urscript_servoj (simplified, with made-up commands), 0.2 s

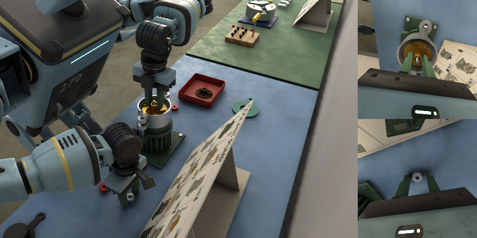R joints 112 53 -89 115 -97 87 64, 465 -241 16, 1 0 -100, -3 -100 0, 39. L joints 138 11 -92 101 109 -88 1, 414 -24 174, -1 -1 -100, 100 2 -1, 25. Torso joints 367. Base. Camera 793 -614 707, -34 68 -65, 88 47 3
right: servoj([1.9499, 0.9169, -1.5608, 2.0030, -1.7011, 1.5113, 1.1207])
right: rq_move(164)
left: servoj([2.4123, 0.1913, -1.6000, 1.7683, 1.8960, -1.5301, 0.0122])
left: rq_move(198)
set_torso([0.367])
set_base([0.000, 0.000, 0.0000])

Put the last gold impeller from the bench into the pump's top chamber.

right: servoj([1.9496, 0.9184, -1.5606, 2.0036, -1.7011, 1.5107, 1.1198])
right: rq_move(254)
left: servoj([2.4141, 0.1859, -1.6042, 1.7656, 1.8951, -1.5379, 0.0136])
left: rq_move(163)
set_base([0.000, 0.000, 0.0001])
